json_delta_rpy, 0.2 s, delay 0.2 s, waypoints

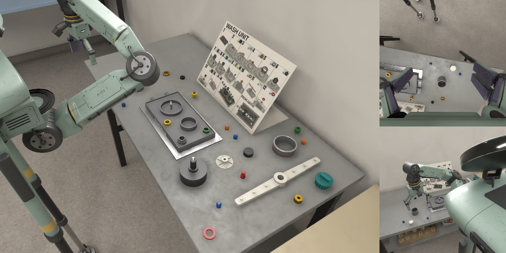R 490 212 238, 0 0 -100, 0 100 0, 120. Base. Camera 138 -796 824, 47 55 -69, 75 -66 0

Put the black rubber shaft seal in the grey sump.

{"arm": {"position": {"x": 0.5, "y": -1.0, "z": 0.0}, "rotation": {"roll": 0.2, "pitch": 0.1, "yaw": 0.0}}, "base": {"forward": 67.0, "left": -64.2, "turn_left": -8.5}}
